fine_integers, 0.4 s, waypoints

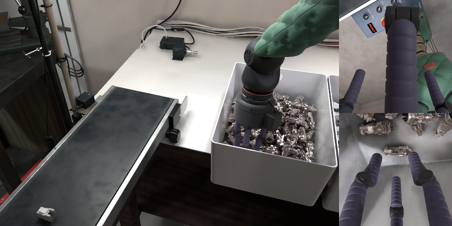R 361 -617 75, 0 14 -99, -90 -44 -7, 40. L 571 -23 426, 0 0 -100, 0 -100 0, 102. Camera 351 -73 619, 27 -73 -63, -94 -33 -2
36100,-61656,7478,-25611,15967,1061,4041,57103,-2337,42589,-31394,14,34,10200

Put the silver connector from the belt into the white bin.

35986,-62609,13498,-25599,15957,1089,4041,57116,-2332,42584,-31407,16,3,10200
